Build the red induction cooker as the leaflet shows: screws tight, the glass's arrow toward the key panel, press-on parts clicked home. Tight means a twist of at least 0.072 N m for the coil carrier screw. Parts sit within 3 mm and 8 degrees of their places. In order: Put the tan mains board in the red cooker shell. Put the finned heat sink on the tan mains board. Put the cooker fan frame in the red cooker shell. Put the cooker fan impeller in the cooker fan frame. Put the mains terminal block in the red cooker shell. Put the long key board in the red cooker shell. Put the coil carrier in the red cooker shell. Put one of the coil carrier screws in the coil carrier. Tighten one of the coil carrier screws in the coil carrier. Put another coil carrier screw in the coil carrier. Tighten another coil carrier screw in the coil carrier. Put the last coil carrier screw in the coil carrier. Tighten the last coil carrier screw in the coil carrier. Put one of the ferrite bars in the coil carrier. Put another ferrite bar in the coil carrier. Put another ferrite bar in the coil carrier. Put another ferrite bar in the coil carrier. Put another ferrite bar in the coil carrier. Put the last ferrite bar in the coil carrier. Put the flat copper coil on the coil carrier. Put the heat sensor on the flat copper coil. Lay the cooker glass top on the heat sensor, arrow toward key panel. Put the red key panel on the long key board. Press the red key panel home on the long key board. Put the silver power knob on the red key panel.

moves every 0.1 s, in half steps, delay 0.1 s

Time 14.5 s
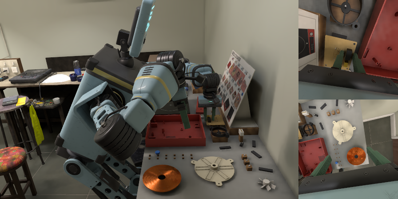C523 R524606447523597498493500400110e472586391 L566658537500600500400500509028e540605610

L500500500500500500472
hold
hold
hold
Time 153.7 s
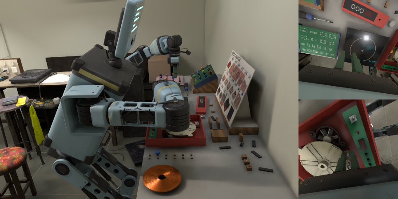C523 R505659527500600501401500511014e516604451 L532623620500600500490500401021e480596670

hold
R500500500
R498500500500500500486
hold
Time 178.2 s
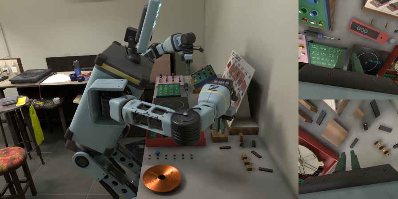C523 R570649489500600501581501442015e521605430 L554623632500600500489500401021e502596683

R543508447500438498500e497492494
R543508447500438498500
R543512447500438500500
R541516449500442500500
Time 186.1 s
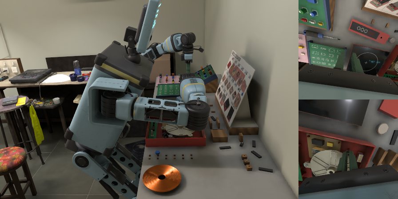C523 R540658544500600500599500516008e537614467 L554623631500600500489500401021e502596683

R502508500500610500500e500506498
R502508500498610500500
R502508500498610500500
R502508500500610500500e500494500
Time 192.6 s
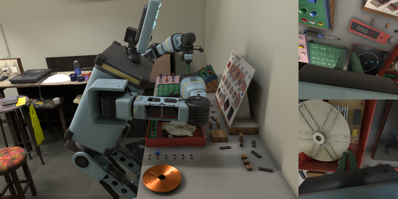C523 R540658544499600500498500600008e537609466 L554623632500600500489500401021e502596683

R502502500498614498500
R502502500498614500500
R502502500498612500500
R502502500500612500500e500500498
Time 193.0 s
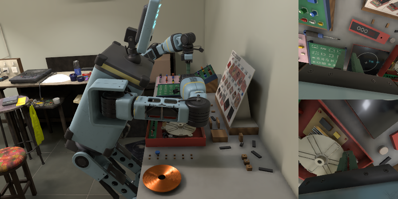C523 R540658544499600500573500569008e537610467 L554623632500600500489500401021e502596683

R502502500500612500500
R502502500498612500500
R502502500498612500500
R502502500498614500500
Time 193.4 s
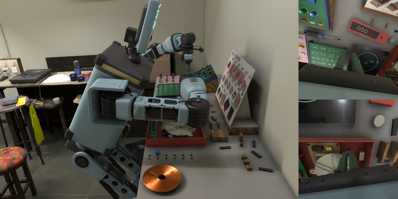C523 R540658544499600500600501493008e537611467 L554623632500600500489500401021e502596683

R502502500498612500500
R502502500498612498500e500506498
R500502500500612498500
R500502500500612500500
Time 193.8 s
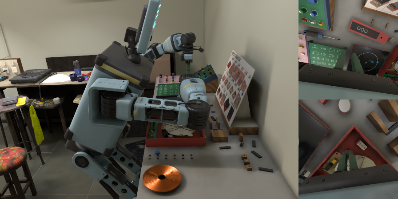C523 R540659544500600500562500421008e537613467 L554623632500600500489500401021e502596683

R500502500500612500500
R500502500500612500500e498506500
R500502500500612500500
R500502500500612500500
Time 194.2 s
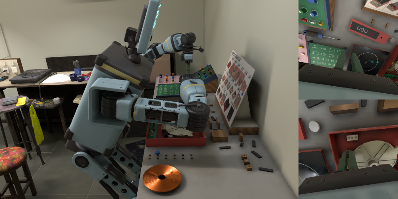C523 R540659543500600500484500401008e536615467 L554623631500600500489500401021e502596683

R500502500498612500500
R500502500498612500500e499512504
R500504500500612500500
R500504502500588500500
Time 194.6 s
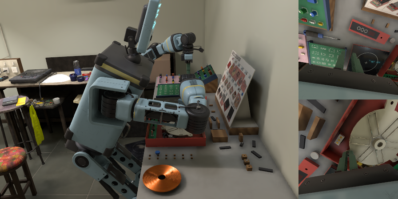C523 R540659543500600500416500445008e536618468 L554623632500600500489500401021e502596683

R500504502500544500500
hold
hold
R500504500500500500514
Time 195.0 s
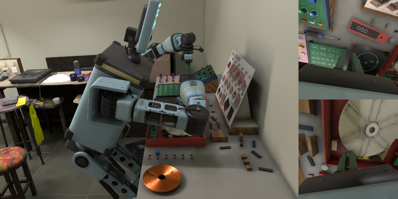C523 R540659543500600500404500472008e536619468 L554623631500600500489500401021e502596683

R500504500500500500506
hold
hold
R502504502500490500500
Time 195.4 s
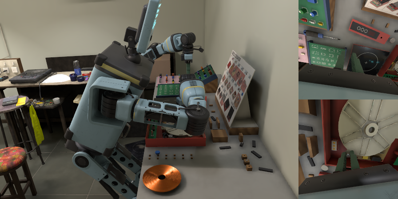C523 R540659543500600500404500473013e536619468 L554623632500600500489500401021e502596683

R502502502500452500500e502490498
R500502502500410502500
R498502500500390502500
R498502500502388500500
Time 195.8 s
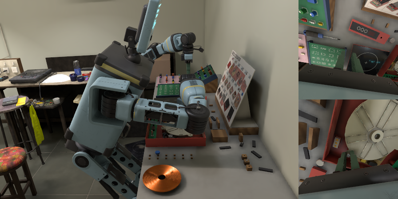C523 R540659543499600500425499434014e536617468 L554623631500600500489500401021e502596683

R500502500502388500500e503484493
R500502500500388500500
R500502500500388500500
R502502500500388502500
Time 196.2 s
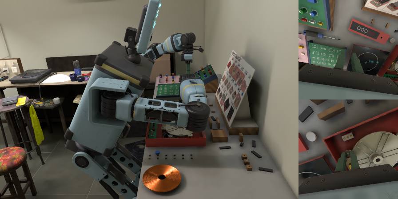C523 R540659543500600500497500400014e537614467 L554623632500600500489500401021e502596683

R500502500500388502500
R500502502500388500500e502488500
R500502502500388500500
R500502502500388500500
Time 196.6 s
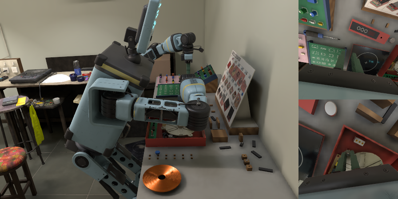C523 R540659543500600500572500431014e537612467 L554623631500600500489500401021e502596682

R500502502500388502500
R500502502502388502500e500492500
R500502500502388500500
R500502500500388500500
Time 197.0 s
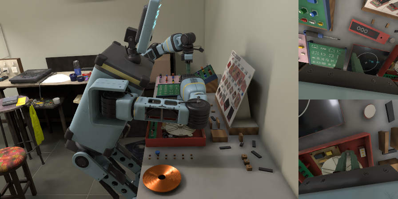C523 R540658543499600500600501506014e537610466 L554623631500600500489500401021e502596683

R500502500500388500500
R500502502502388502500
R500502502502388500500e500490502
R500502500500388500500
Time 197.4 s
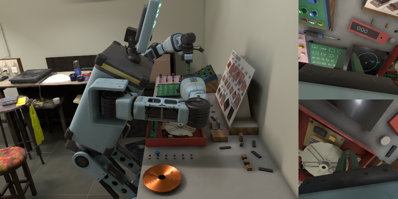C523 R540658543499600500563500578013e537609466 L554623631500600500489500401021e502596683

R498502502500386500500
R498502500500388502500
R498502500502388502500
R500502500502388500500e501490496
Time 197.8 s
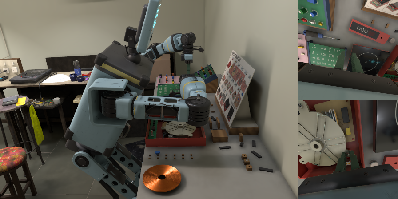C523 R540658543499600500484500599013e537608466 L554623632500600500489500401021e502596683

R498500500500388500500
R500500502500388500500
R502500502502388500500
R502500500502396500500
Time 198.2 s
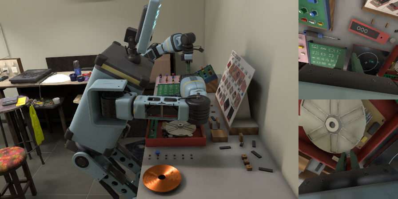C523 R540658544500600500417500555014e537607466 L554623632500600500489500401021e502596683

R500500500500434500486
hold
R502500500500496500500
hold
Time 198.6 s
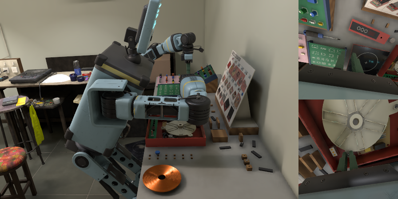C523 R540658543500600500402500518008e537607466 L554623632500600500489500401021e502596682

R502500500500508500500
R502500500500548500500e500496500
R502500500500588500500
R502502500500608500500
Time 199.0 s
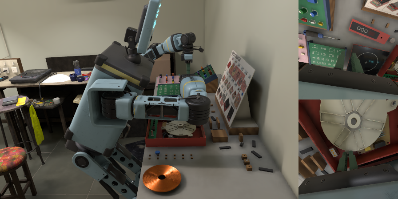C523 R540658543499600500408499540008e537607466 L554623632500600500489500401021e502596683

R502502500498612500500
R502502500498614500500e500500502
R502502500498614498500
R502502500498614498500
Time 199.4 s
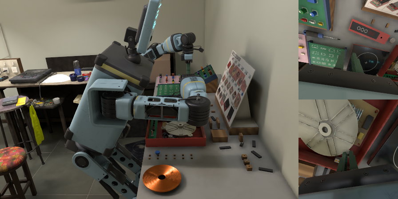C523 R540658544499600500467499594008e537608466 L554623632500600500489500401021e502596683

R502502500498614500500
R502502500500612500500
R502502500498614500500e500502500
R502502500498614500500
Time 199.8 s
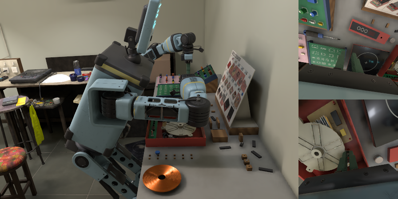C523 R540658544500600501547500588008e537609466 L554623632500600500489500401021e502596683

R502502500498614500500
R502502500498614500500
R502502500498614500500e500502498
R502502500500612500500
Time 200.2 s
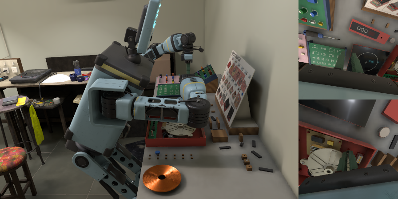C523 R540658544499600500597500524008e537610467 L554623632500600500489500401021e502596683

R502502500500612500500
R502502498498614500500
R500502498498612500500
R500502498498612500500e498508502
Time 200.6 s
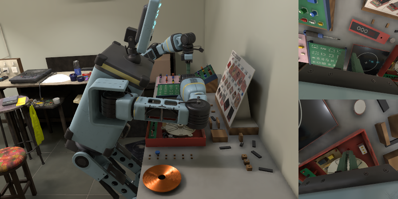C523 R540658544499600500583501444008e537613467 L554623632500600500489500401021e502596683

R500502500498612500500
R500502500498612500500
R500502500500612500500e500506498
R500502500500612500500
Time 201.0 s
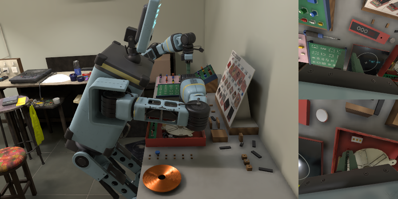C523 R540659544499600500515500401008e537614467 L554623631500600500489500401021e502596683

R500502500498612500500
R500502500498612500500
R500502500500612500500
R500504500500612500500e498510500
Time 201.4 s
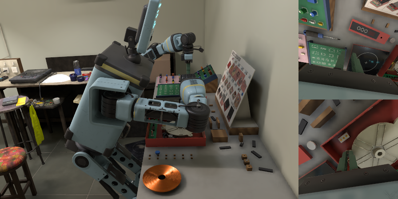C523 R540659543499600500437500422008e536617467 L554623632500600500489500401021e502596683

R500504500500606500500
R500504502500566500500
R500504502500524500500
hold
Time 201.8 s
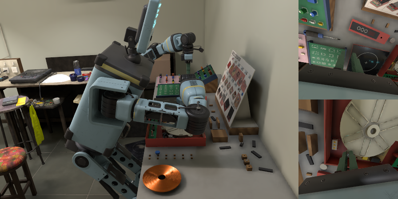C523 R540659543499600500404500472008e536618468 L554623631500600500489500401021e502596683

hold
R500504500500498500514
R500504500500498500506
R502504502
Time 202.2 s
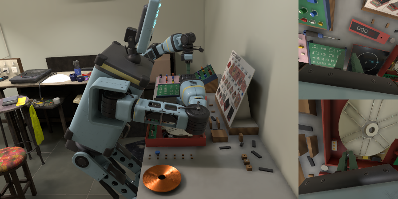C523 R539658543499600500404499472018e536618468 L554623631500600500489500401021e502596683

hold
R500504502500492500500
R500504502500454500500
R500502502500412500500
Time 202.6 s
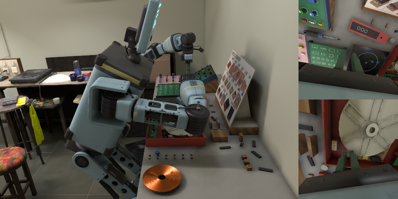C523 R540659543500600500406500467014e536618468 L554623631500600500489500401021e502596683

R498502502500390502500
R498502500502386502500e501486496
R500502500502388500500
R500502500500388500500
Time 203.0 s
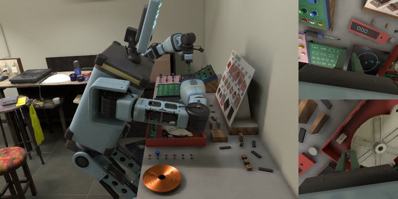C523 R540659543500600500457500410014e536615467 L554623632500600500489500401021e502596683

R500502500500388502500
R500502500500388502500
R500502500500388500500e502486498
R498502500500388500500
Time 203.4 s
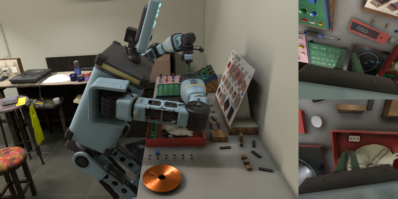C523 R540659543500600500538500407014e537613467 L554623632500600500489500401021e502596683

R500502500500388502500
R500502500500388502500
R500502500502388500500
R500502502502386500500e502488498
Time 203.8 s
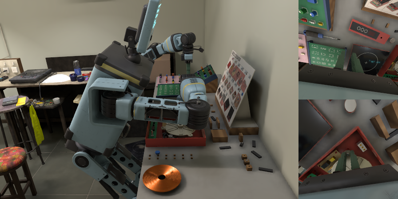C523 R540658543500600500594500465014e537612467 L554623631500600500489500401021e502596683

R500502500500388500500
R500502500500388500500
R500502502500388502500
R498502502500388502500
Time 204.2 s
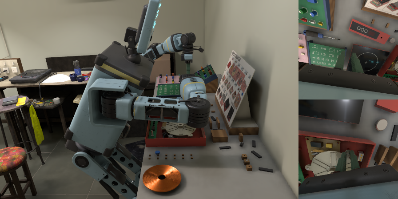C523 R540659543500600500589500546014e537610466 L554623632500600500489500401021e502596683

R500502502500388500500e500492502
R500502500502388500500
R500502500502388500500
R498502500500388502500
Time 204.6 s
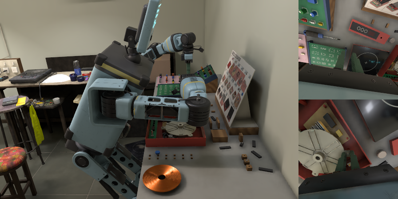C523 R540659543500600500526500597014e537609466 L554623632500600500489500401021e502596683

R498502502500388500500e502490500
R498500502502388500500
R498500500500388502500
R500500498500388502500
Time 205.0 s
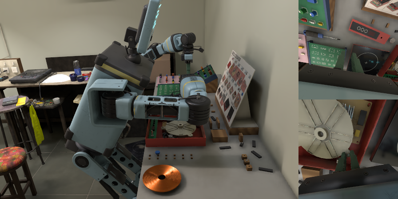C523 R540658544500600500446500584014e537607467 L554623632500600500489500401021e502596683

R502500500502388500500
R502500500502396500500e500492498
R500500502500434500500
R500500502500476500500
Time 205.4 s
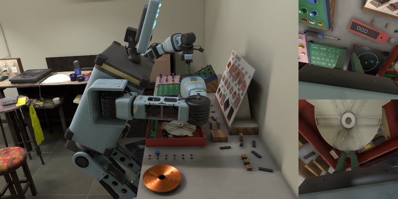C523 R540658543500600500403500523014e537606466 L554623631500600500489500401021e502596683

R500502500
R500500498500500500486
hold
R500500500
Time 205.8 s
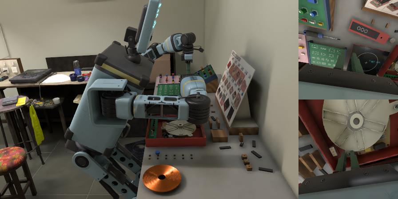C523 R540658544500600500402500518008e537606466 L554623632500600500489500401021e502596683

hold
R502500500500508500500
R500500500500546500500
R500502500500588500500
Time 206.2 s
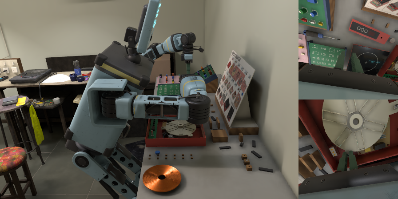C523 R540658544499600500403499524008e537607466 L554623632500600500489500401021e502596683

R500502500500608500500
R502502500500610500500e500500500
R502502500498612500500
R502502500498612500500
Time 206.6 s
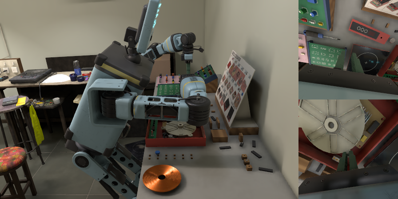C523 R540658544499600501449499586008e537607466 L554623632500600500489500401021e502596683

R502502500498612498500
R502502500498614498500
R502502500500612500500e500502500
R502502500500612500500
